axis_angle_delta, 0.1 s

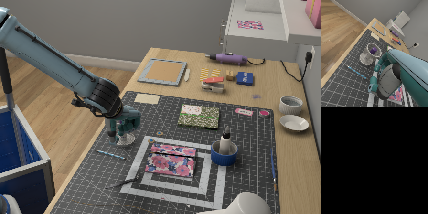R 333 454 93, 1 2 -100, -61 79 1, 8, tips 21 36 127, 21 73 129, 7 52 87, -12 48 78, -26 46 70. Camera 1239 8 814, -72 47 -51, 54 84 3

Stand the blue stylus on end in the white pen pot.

position: 0.0 0.3 -2.4; rotation: -0.35 0.14 -0.93 1.6; gripper: 0.9; thumb: 0.0 0.0 0.1; index: 0.0 0.2 0.1; middle: 0.0 0.0 0.1; ring: -0.1 0.0 0.1; little: 0.0 0.0 0.0
